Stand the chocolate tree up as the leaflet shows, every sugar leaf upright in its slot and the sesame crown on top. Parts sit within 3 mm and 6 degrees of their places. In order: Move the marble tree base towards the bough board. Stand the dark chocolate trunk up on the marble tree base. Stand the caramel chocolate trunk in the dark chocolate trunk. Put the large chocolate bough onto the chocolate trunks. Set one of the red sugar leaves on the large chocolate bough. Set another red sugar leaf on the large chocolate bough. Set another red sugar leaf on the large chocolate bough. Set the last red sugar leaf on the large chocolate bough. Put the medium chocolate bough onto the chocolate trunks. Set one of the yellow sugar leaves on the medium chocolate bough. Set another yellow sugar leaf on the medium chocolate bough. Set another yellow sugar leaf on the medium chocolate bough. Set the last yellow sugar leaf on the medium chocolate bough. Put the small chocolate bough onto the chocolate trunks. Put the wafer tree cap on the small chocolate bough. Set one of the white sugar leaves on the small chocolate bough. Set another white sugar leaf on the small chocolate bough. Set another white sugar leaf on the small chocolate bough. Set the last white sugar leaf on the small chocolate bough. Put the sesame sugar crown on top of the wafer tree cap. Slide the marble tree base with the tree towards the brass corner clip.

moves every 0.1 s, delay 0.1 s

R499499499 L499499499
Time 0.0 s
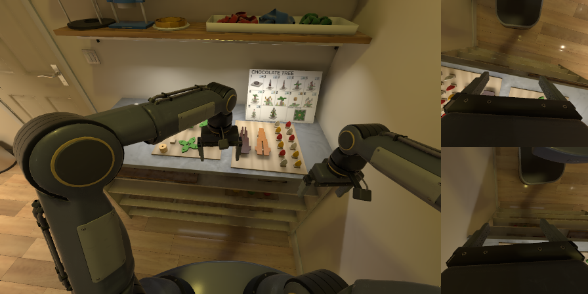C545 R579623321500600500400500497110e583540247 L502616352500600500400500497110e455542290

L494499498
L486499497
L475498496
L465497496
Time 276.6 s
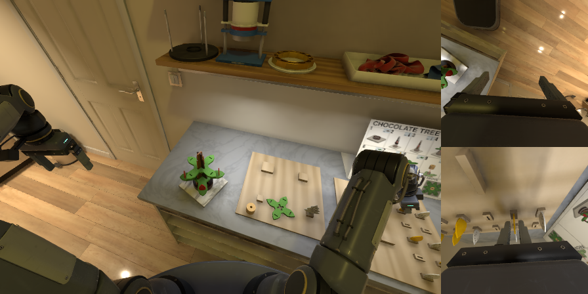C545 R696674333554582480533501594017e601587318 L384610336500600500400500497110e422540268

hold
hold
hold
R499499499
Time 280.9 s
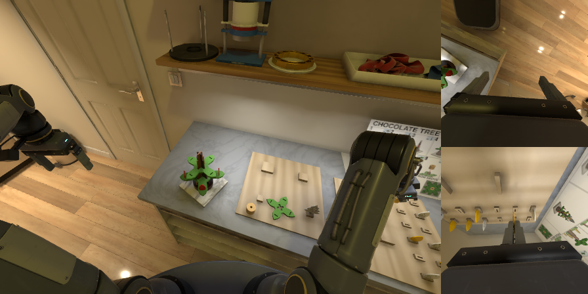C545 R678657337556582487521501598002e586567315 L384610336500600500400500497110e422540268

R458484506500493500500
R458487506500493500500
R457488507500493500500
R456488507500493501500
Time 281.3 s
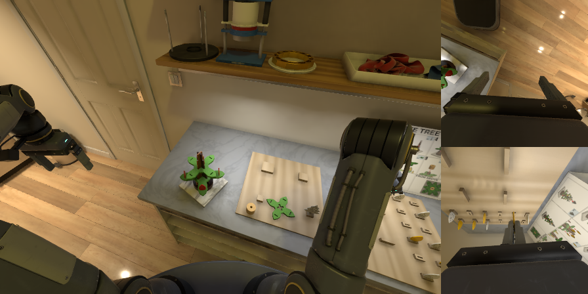C545 R660651340557582494511500599002e572557311 L384610336500600500400500497110e422540268

R455488507500492501500
R455488507500492500500
R457488508500493500500
R457487508499493500500
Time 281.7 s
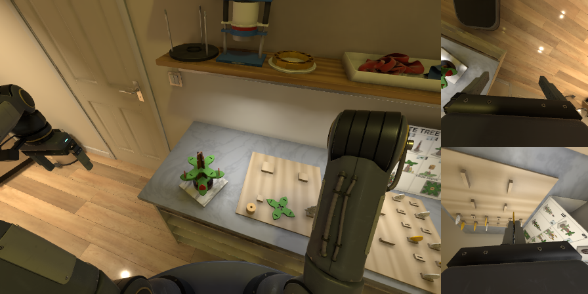C545 R641646344558582501499500600002e560549305 L384610336500600500400500497110e422540269

R458487508499493500500
R457487508500493500500
R459488507500493500500
R459489507500493500500
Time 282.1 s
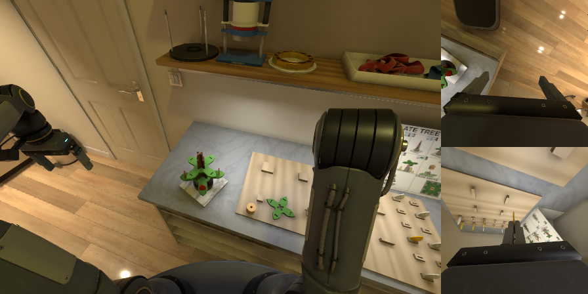C545 R625641347557582506490500599002e551545299 L384610336500600500400500497110e422540269

R458489508500493500500e483491481
R458489508500493501500
R457488507500493501500
R456488507500493500500
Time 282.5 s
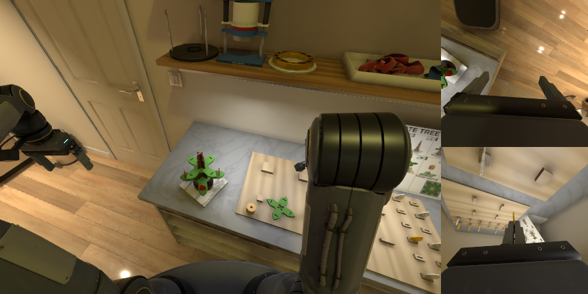C545 R605636351556582513478500598002e542540288 L384610336500600500400500497110e422540269

R454489508500492500500
R456490507500493500500
R457490508500493500500
R458489508500493500500
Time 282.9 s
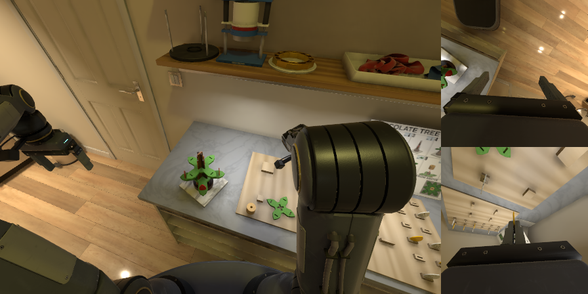C545 R585631354555582519467500594002e535539281 L384610336500600500400500497110e422540269

R457489508500492501500
R457489507500492501500
R458489506500493500500
R458489506500493500500
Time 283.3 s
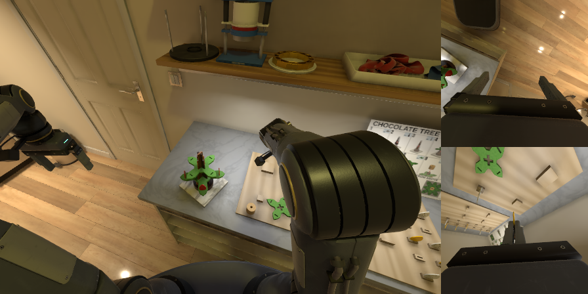C545 R567627358552582525457500590002e530539276 L384610336500600500400500497110e422540269

R456489507500492500500
R457489508500493500500
R456488509500493500500
R456488509500492501500
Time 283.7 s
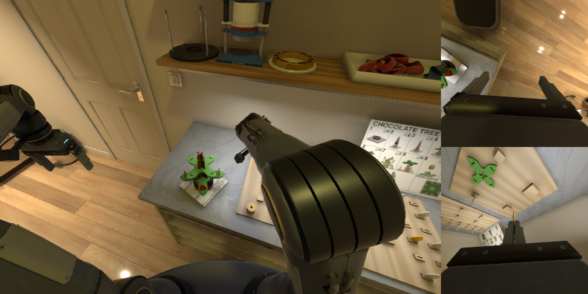C545 R548622361549582530448500585002e525540273 L385610336500600500400500497110e422540269

R456489508500492501500
R458489508500493500500
R459489508500493500500
R458489508500493500500
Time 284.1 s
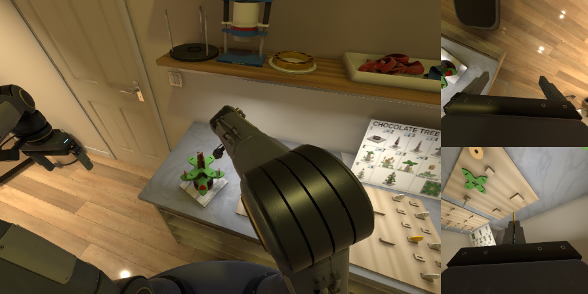C545 R529617365546582535438501579002e521542273 L385611336500600500400500497110e422540269

R458489508500493500500
R458490508500493501500
R458492507500494501500
R458495508501495500500
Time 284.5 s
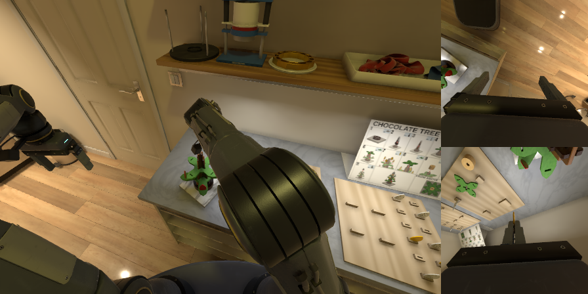C545 R510613369542582539431501572002e515545275 L385610336500600500400500497110e422540269

R457498509501495500500
R457500509500496500500
R457500509500496501500
R457501510500496501500
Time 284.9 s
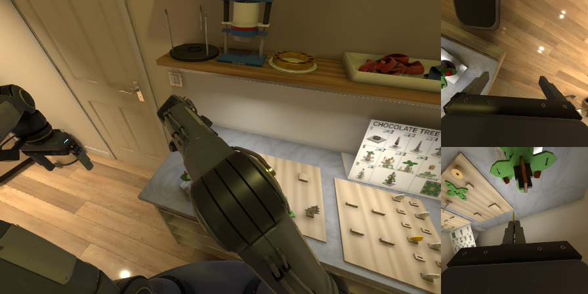C545 R494613372540582541427501569002e508550279 L385610336500600500400500497110e423540269

R461501509500497500500
R476501505500498500500
hold
hold
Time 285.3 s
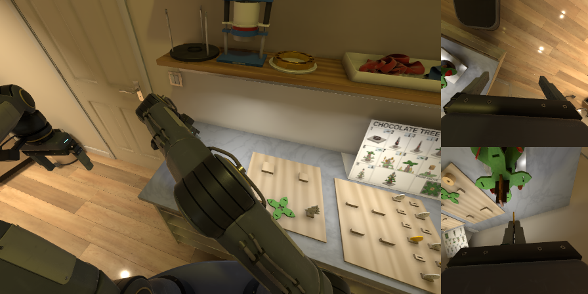C545 R480614375538582543425501566002e501558285 L385611336500600500400500497110e423540268

hold
hold
hold
hold
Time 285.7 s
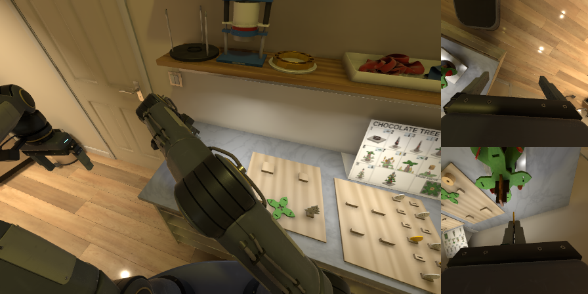C545 R481613375538582543425500566002e501558285 L385610336500600500400500497110e423540268

R502499499
hold
R502499499
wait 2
R484499503500498500500
R469502507501497500500
R476519506
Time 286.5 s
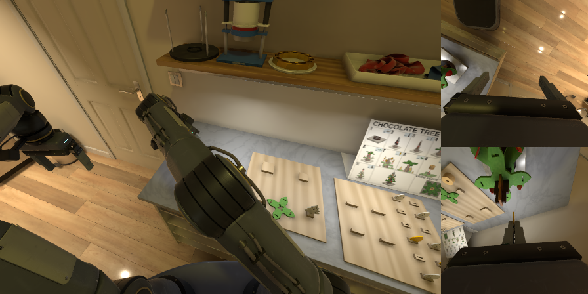C545 R476613377537582544423500564002e498562287 L385610336500600500400500497110e422540269

R492536502
R501544500
R501542499
R501532499
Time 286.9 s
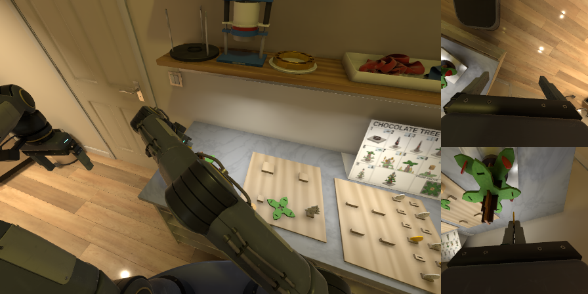C545 R472629378537582544423500564002e494567289 L385610336500600500400500497110e423540268

R502520498
R502508498
hold
R501499499
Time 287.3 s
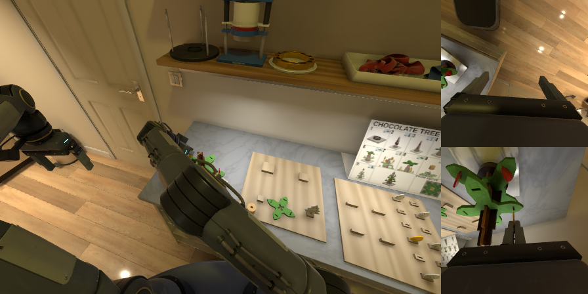C545 R472636378537582545423500564002e493568289 L385610336500600500400500497110e423540268

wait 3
R501500499
R500501499
R500502498
R500502498
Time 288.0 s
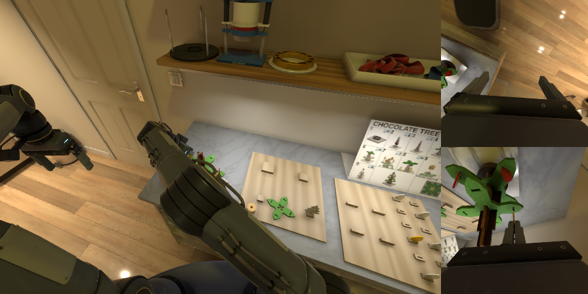C545 R472637378537582545423500564002e493569289 L385610336500600500400500497110e423540268

R500502498
hold
R501501498
hold
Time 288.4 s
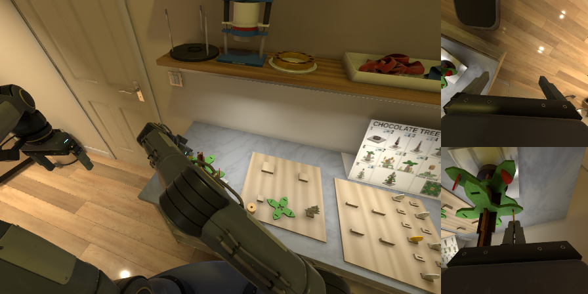C545 R471638378537582545423500564002e492569288 L385610336500600500400500497110e423540268

hold
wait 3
R501500498
R501501498
R501501498
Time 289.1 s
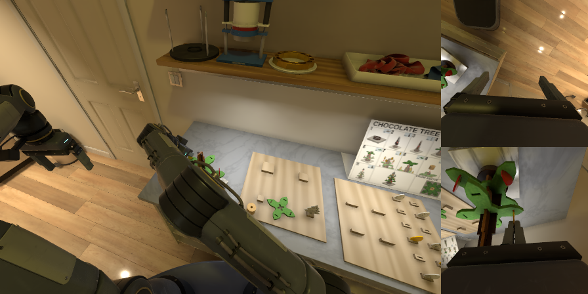C545 R471638377537582545423500564002e492569288 L385610336500600500400500497110e423540268

R501502499
R501502499
R501502499
hold
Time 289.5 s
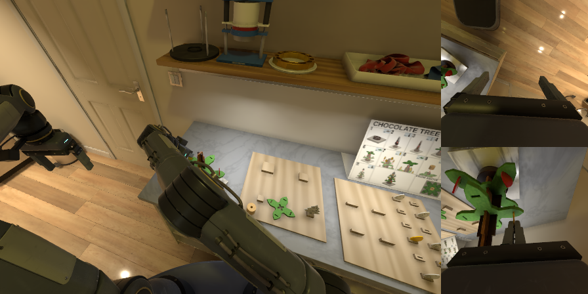C545 R471639377537582545423500564002e492569288 L385610336500600500400500497110e423540268

R501502499
R502502499
R502502499
R501501499
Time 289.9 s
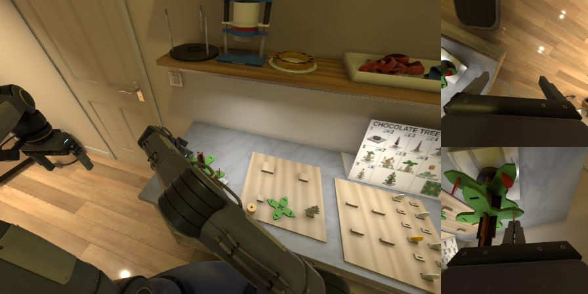C545 R471640377537582545423500564002e492570288 L385611336500600500400500497110e423540268

R501501499
R501501499
R501501499
hold
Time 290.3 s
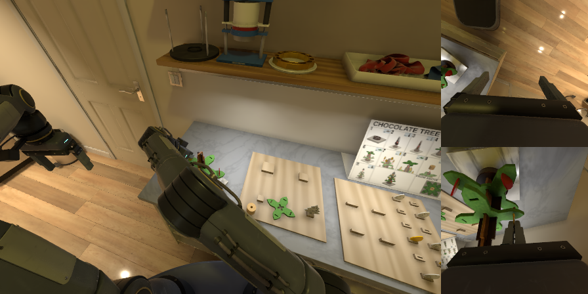C545 R471641377537582545423500564002e491570289 L385610336500600500400500497110e423540268

hold
hold
R501499499500500500512
hold
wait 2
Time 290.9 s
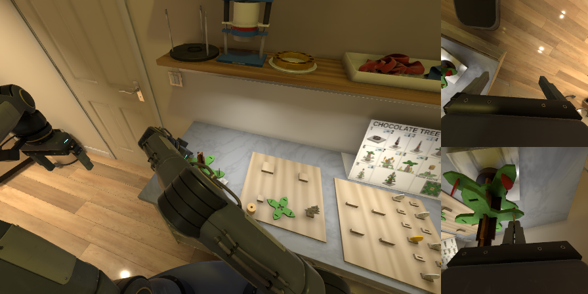C545 R471641377537582545423500564003e491570289 L385610336500600500400500497110e423540268

hold
hold
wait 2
R501494499
R501488499
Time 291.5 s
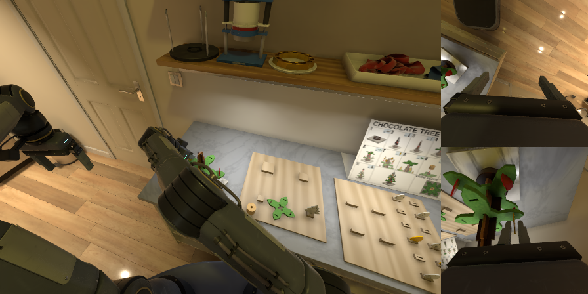C545 R471641377537582544423500564014e492570289 L385611336500600500400500497110e423540268

R501479499
R501473498
R502470498
R504469498
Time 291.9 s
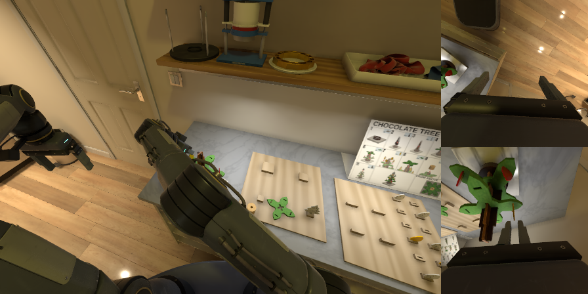C545 R471632377537582545423500564014e493568288 L385610336500600500400500497110e423540268

R505470498
R504471497
R504478497
R503485497
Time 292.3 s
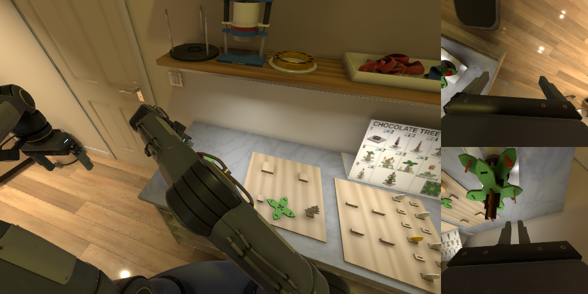C545 R473619376537582545423500564014e497563287 L385610336500600500400500497110e423540268

R502493498
hold
hold
hold
R510500496500501500500
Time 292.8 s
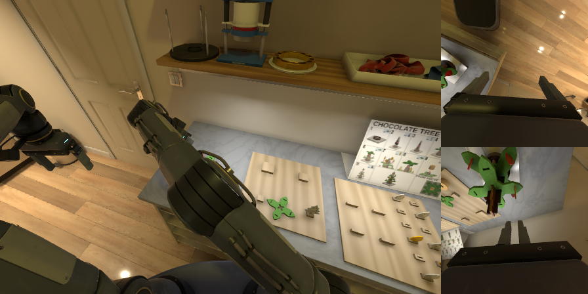C545 R473618376537582545423500564014e497562287 L385611336500600500400500497110e423540268

R520499492500503500500
R533498488500506500500
R540499485500507500500
R546500484500508500500e514482483
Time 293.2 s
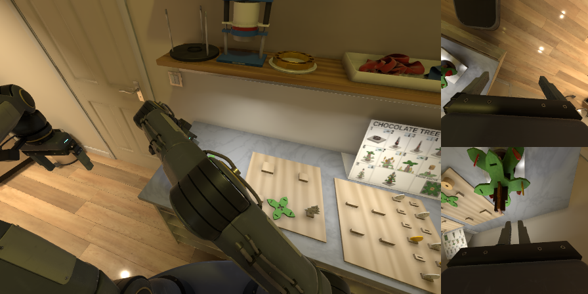C545 R483618373540582542427500568014e502556282 L385610336500600500400500497110e423540268

R544499483500508501500
R544498482500508500500
R545499481500508500500
R544502482500508500500
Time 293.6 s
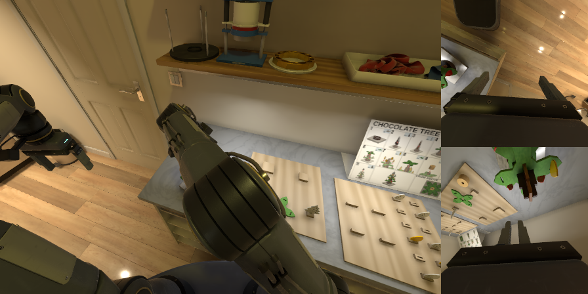C545 R501617366544582538435500576014e509548275 L385610336500600500400500497110e423540269

R546505483499508500500
R544506484499508500500
R545506484500508500500
R544507484500507500500
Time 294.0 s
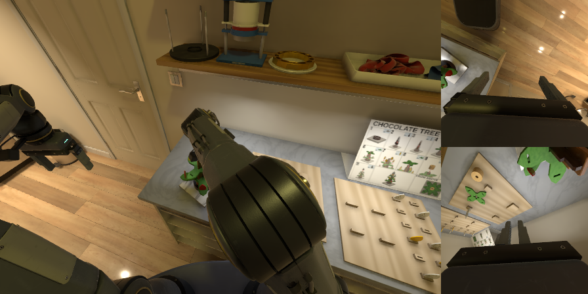C545 R520620360547582532444500583014e516543271 L385610336500600500400500497110e422540269

R544509484500507500500
R544508484500507499500
R544507484500507499500
R545507484500507500500
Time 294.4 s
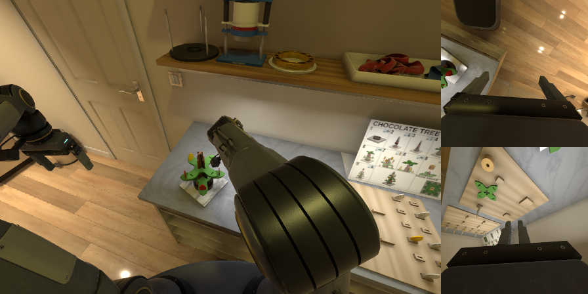C545 R538623353551582527453500588014e522540268 L385610336500600500400500497110e422540269

R546508485500508500500
R546510485500508500500
R545511484500507500500
R545510484500507500500
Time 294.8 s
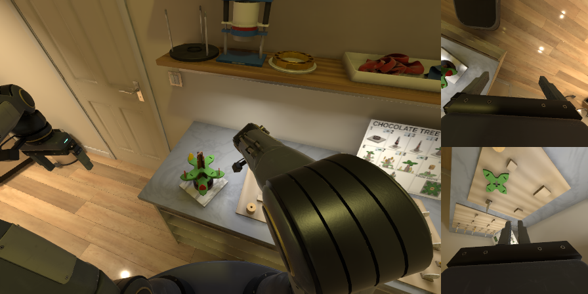C545 R557627347553582521463500593014e528538268 L385610336500600500400500497110e422540269

R544509484500507500500
R545508485500507500500
R546508485500507500508
R546509485500508500500
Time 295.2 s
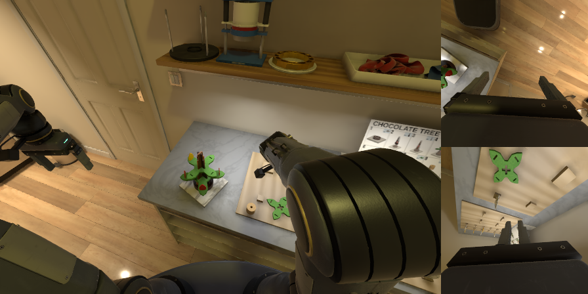C545 R576632341555582515473500596014e534537270 L384610336500600500400500497110e422540269

R546509484500508500500
R545508484500507500500
R544508484500507499500
R544509483500507499500
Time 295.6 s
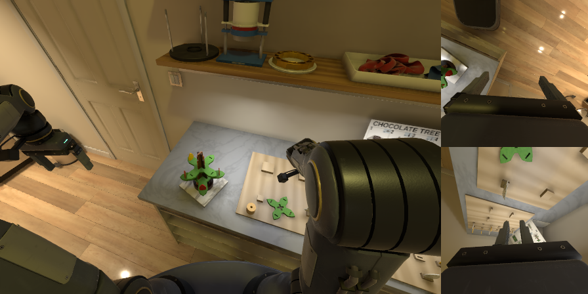C545 R596636335556582509483501599022e539537276 L384610336500600500400500497110e422540269

R543508484500507500500
R543508484500507500500
R543508485500507500500
R543508485501507500500
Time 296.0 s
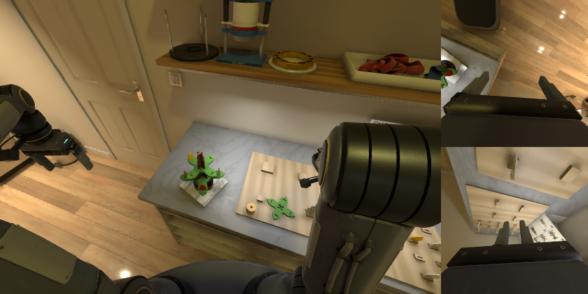C545 R614639329557582503494501600022e546538283 L384610336500600500400500497110e422540269

R544509485501507500500
R545509485500507499500
R544508484500507500500
R544507484500507500500
